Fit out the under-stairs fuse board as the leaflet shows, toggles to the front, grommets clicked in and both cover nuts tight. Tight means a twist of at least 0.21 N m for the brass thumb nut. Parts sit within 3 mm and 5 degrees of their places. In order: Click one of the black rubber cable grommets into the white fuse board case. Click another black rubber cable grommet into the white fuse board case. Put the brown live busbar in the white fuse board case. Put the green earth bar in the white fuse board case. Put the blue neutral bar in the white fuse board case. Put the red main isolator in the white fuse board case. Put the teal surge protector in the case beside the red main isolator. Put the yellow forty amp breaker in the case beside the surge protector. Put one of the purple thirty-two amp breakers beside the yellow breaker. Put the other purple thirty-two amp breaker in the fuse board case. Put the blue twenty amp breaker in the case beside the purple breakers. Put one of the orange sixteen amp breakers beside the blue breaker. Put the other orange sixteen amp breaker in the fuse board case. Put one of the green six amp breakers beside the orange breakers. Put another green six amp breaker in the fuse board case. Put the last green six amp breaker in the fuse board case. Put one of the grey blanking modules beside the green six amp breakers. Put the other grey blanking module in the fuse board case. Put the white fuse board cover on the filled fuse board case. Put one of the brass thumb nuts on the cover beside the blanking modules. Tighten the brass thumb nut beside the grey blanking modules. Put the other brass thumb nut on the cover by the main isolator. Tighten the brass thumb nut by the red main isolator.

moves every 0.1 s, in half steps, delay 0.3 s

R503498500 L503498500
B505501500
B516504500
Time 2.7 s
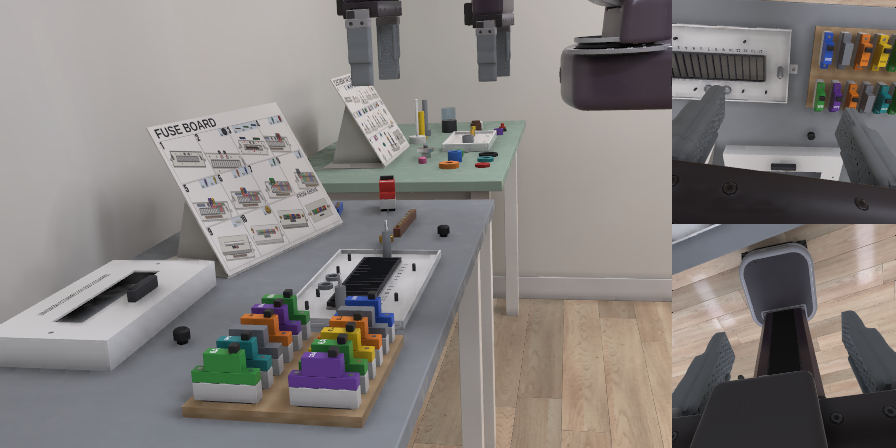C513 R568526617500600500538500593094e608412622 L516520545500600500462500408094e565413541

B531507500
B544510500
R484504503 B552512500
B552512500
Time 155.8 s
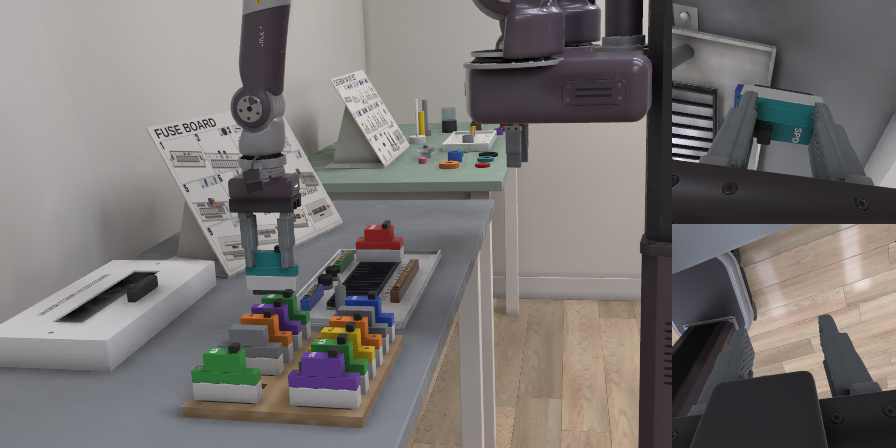C513 R591576692500600500539500592058e592449684 L476585562499600500403499525044e494461557

L542496535
L544498535
L544498535
L546498537
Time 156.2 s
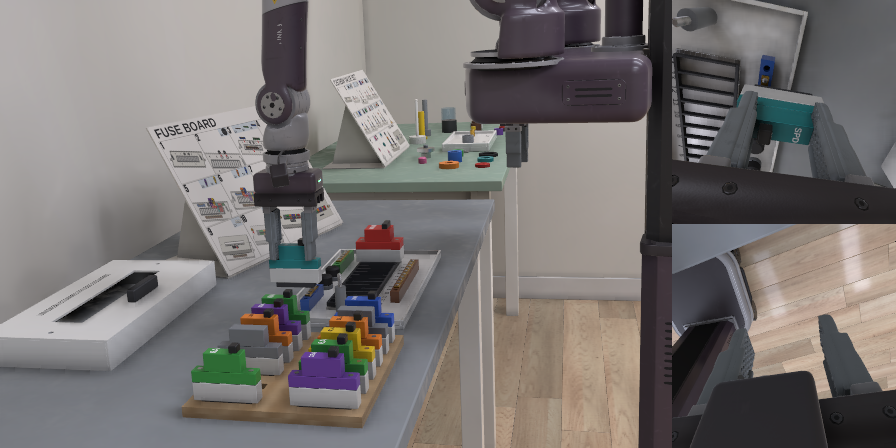C513 R591576692500600500539500592058e592449684 L483585569499600500403499525044e497460563

L544496538
L546498537
L544500535
L543500537e536502535
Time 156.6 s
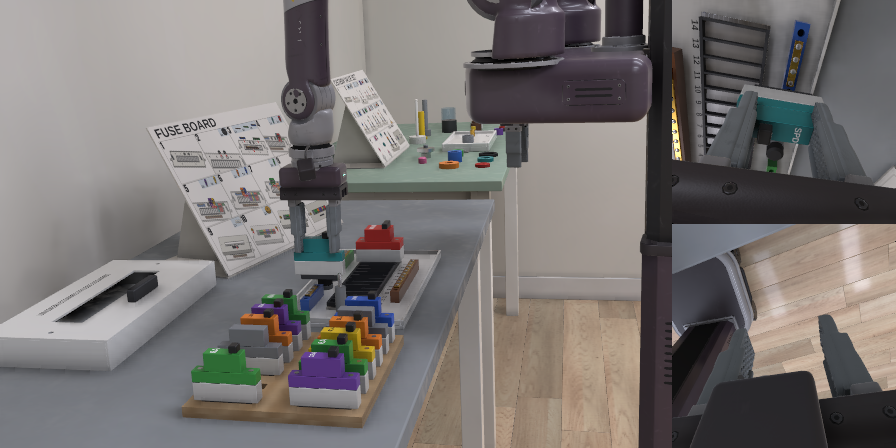C513 R591576692500600500539500592058e592449684 L492585578499600500403499525044e502459570

L542500535
L540498537
L537496539
L533498543
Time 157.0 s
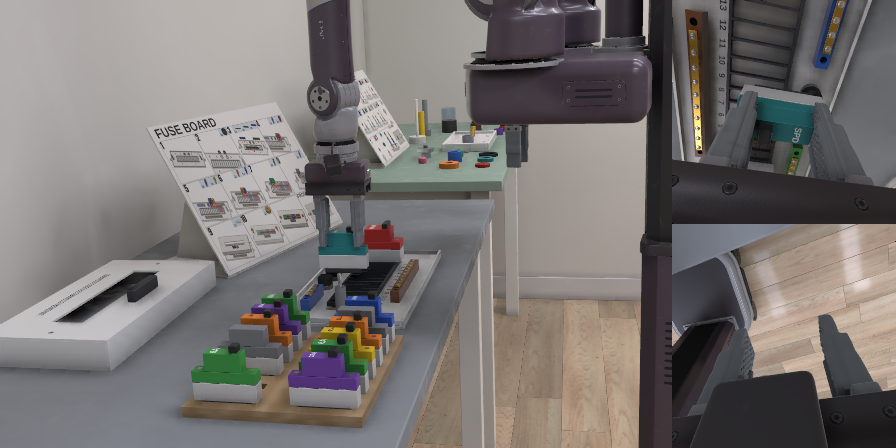C513 R591576693500600500539500592058e592449684 L501585586499600500403499525044e508459579

L530498546
L525500550
L518498554
L514498552
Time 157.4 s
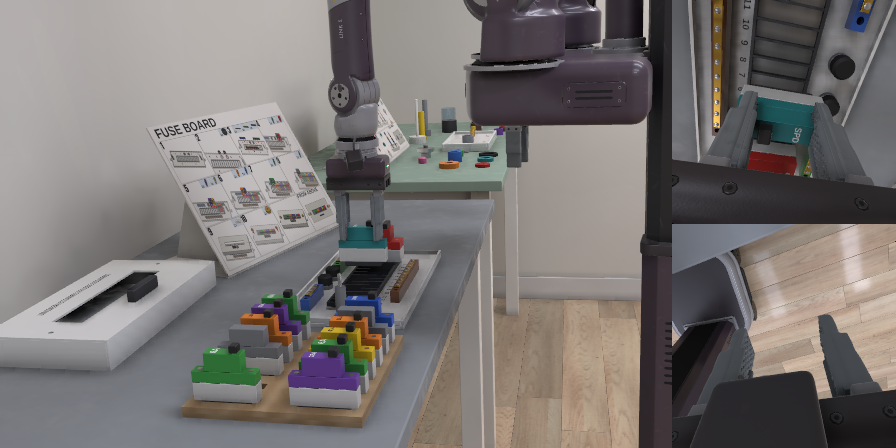C513 R591576693500600500539500592058e592449684 L509586594500600500403500525044e514459587

L511498546
L508506533
L506512519
L504512507
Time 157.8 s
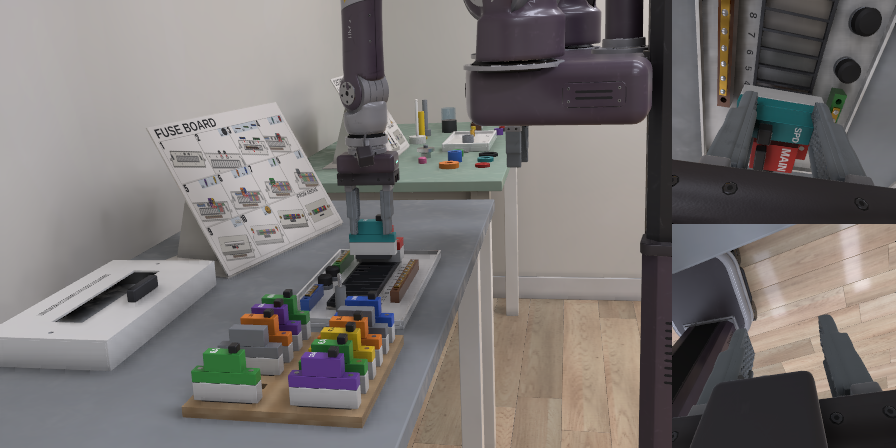C513 R591576693500600500539500592058e592449684 L513586605500600500403500525044e519460594

L501508502
hold
hold
L502498496
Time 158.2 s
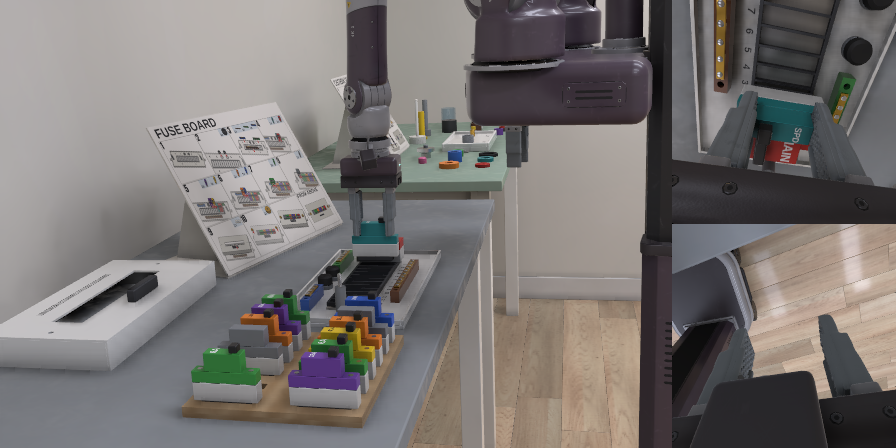C513 R591576693500600500539500592058e592449684 L514588609500600500403500525044e522462597

hold
hold
hold
L500498497
L499498496
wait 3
L503500500
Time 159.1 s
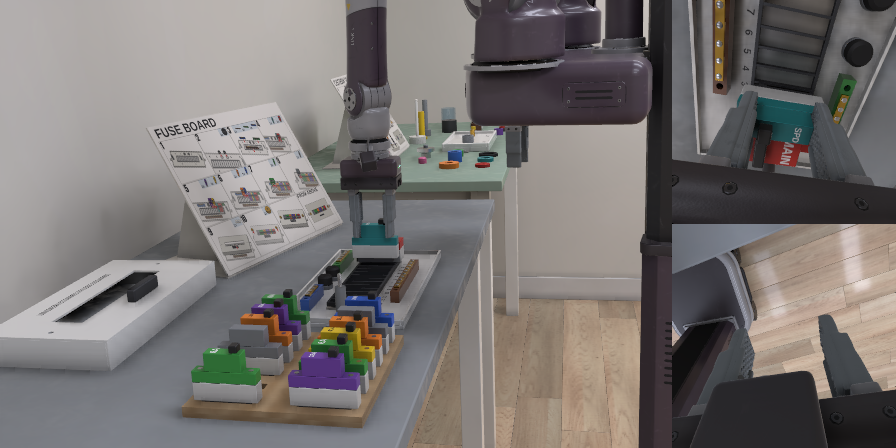C513 R591576693500600500539500592058e592449684 L514589609500600500403500525044e521463597

L504502502
L504504502
L503506500
L502506499
L500504497
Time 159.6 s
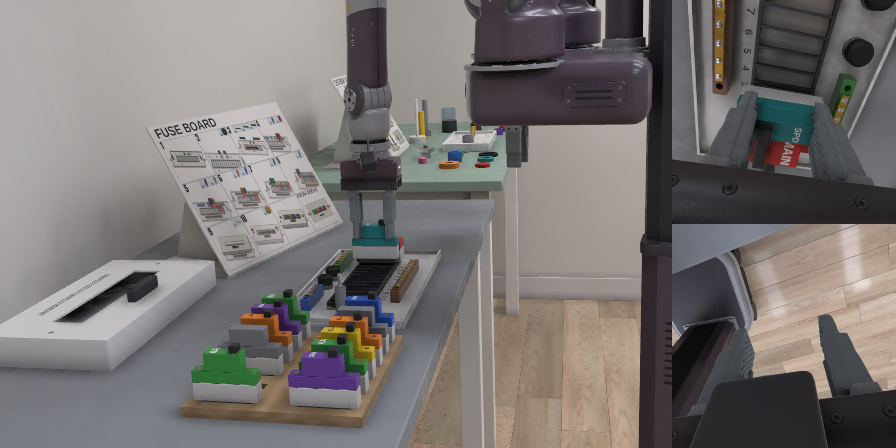C513 R591576693500600500539500592058e592449684 L514589609500600500403500525044e521463598

L500504497
L502504499
L502504499
L503504497
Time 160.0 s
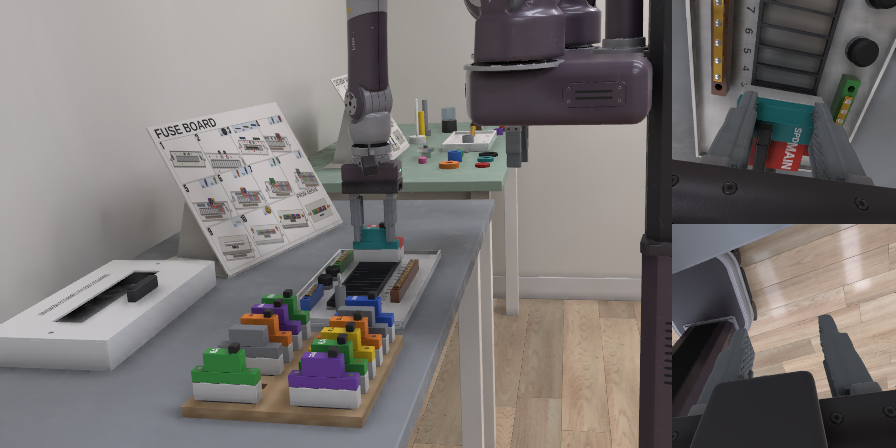C513 R591576693500600500539500592058e592449684 L514591609500600500403500525044e521465598

L502504496
L500498497
hold
hold
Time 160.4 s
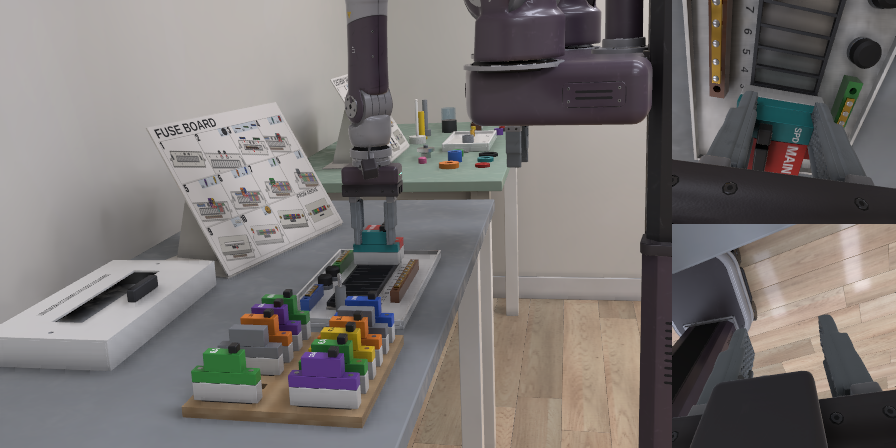C513 R591576693500600500539500592058e592449684 L514592610499600500403499525044e521466599

hold
hold
hold
L502502499
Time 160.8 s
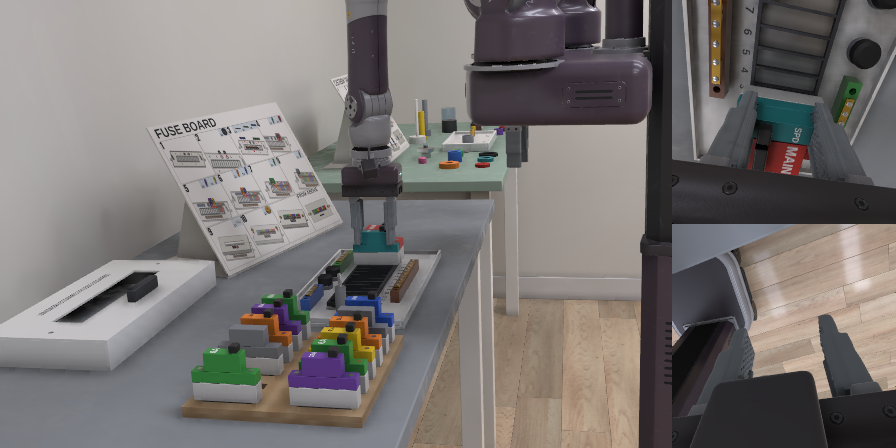C513 R591576693500600500539501592058e592449684 L514592609500600500403500525044e521466599

L500504497
L500506497
L502508496
hold
hold
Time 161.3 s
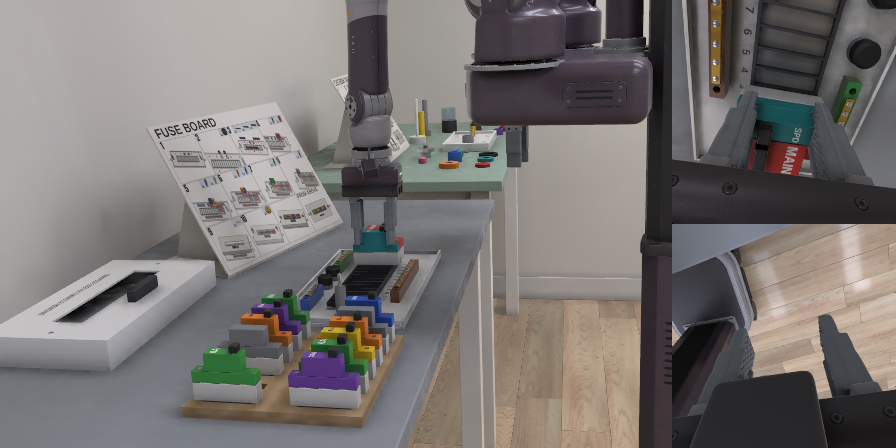C513 R591576692500600500539500592058e592449684 L514592609500600500403500525044e521466599

hold
L500506497499500498515
L500504497500500500514
L500502497500500500500
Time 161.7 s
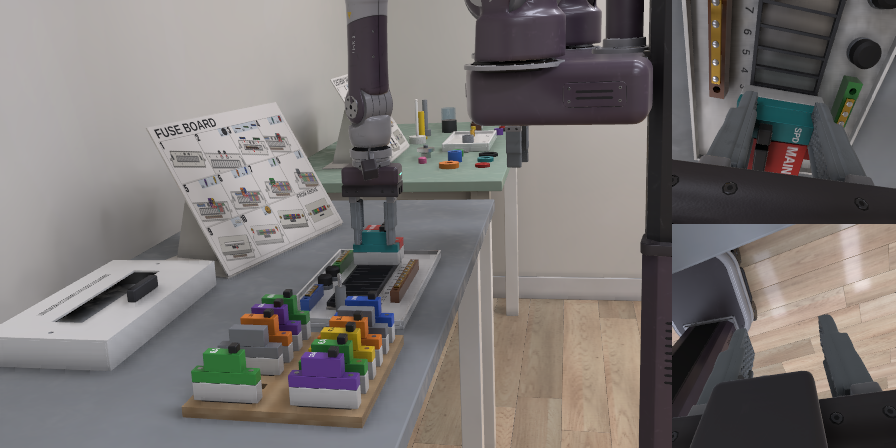C513 R591576692500600500539500592058e592449684 L514592609500600500403499525044e521466599

L500496497
hold
hold
hold
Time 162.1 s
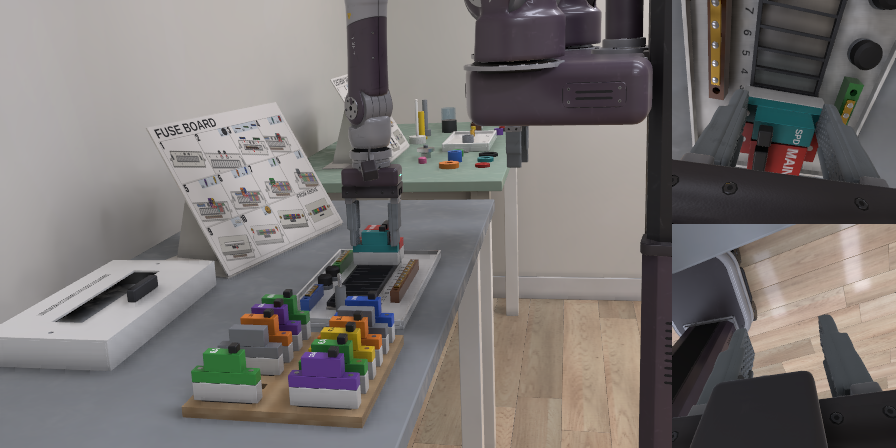C513 R591576693500600500539500592058e592449684 L514592609500600500403500525058e521466599

L502492499500500500504
L502486499
L502472499
L502460496
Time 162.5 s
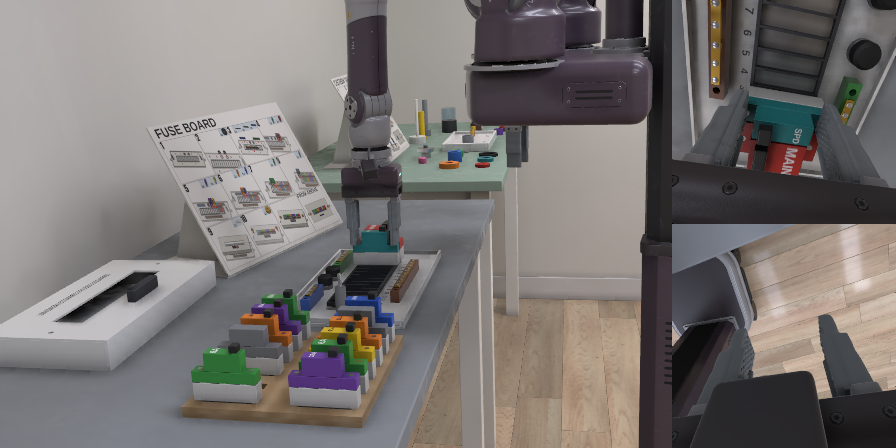C513 R591576693500600500539500592058e592449684 L514592609500600500403500525062e521466598

L501448489
L500444479
L496458453
L492478427
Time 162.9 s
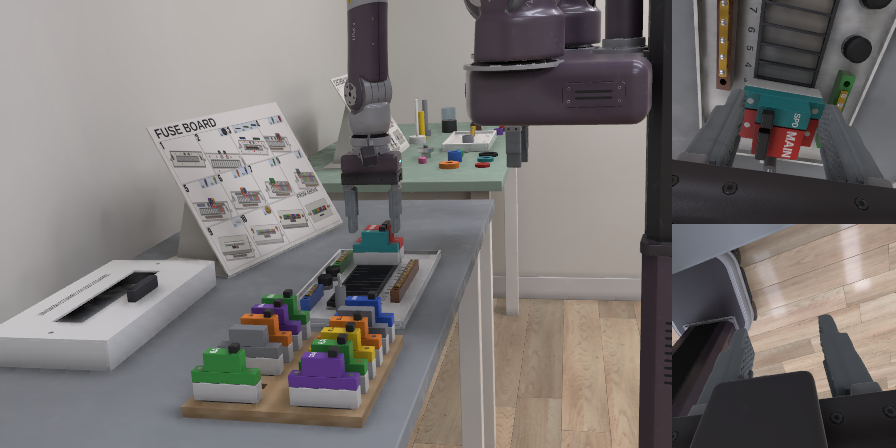C513 R591576693500600500539501592058e592449684 L514585609500600500403500525062e522461597

L490492416
L489498414
L489500414
L487500413
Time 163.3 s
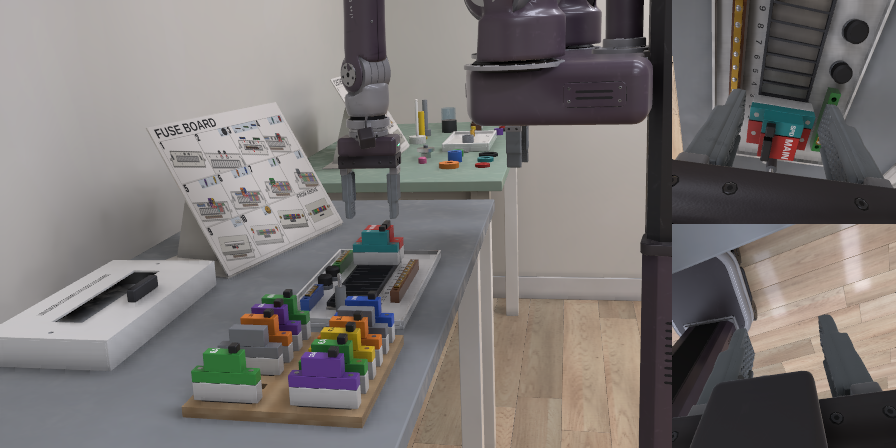C513 R591576692500600499539501592058e592449684 L513578596500600500403500525062e519452588

L489500414
L490502413
L491500414
L490498416
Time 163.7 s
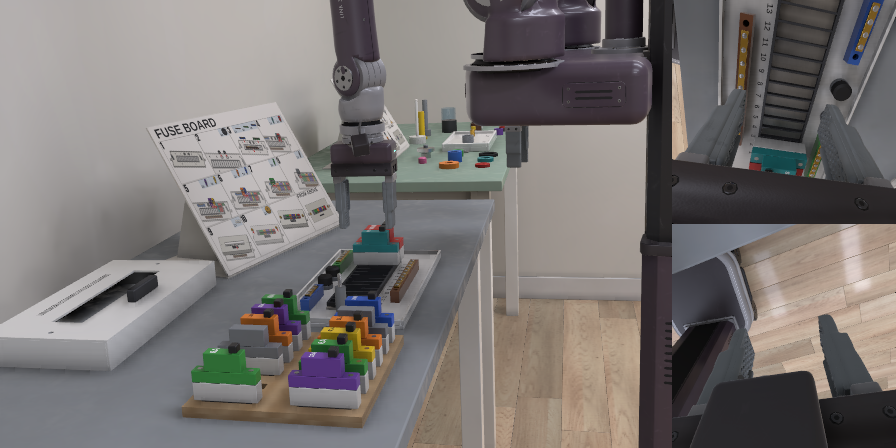C513 R591576692500600499539501592058e592449684 L510578581500600500403500525062e514451579

L492500412
L493502410
L492500412
L487500413
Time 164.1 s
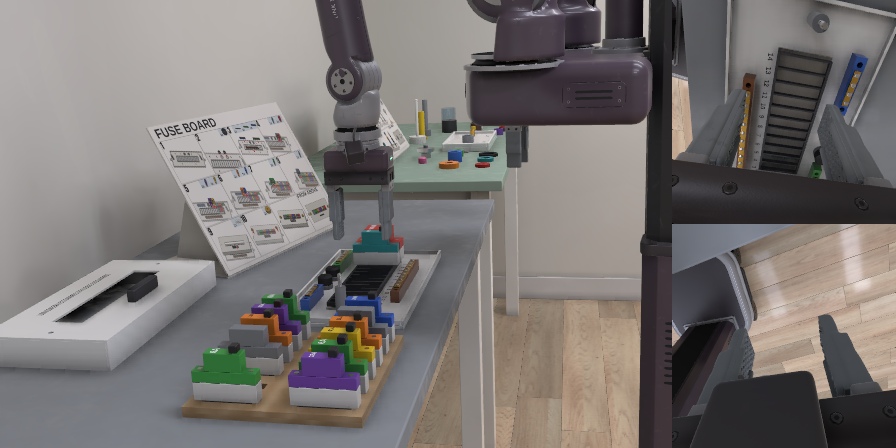C513 R591576692500600499539501592058e592449684 L508578561500600501403500525062e505451561

L486500414
L487500413
L490500413
L491502414
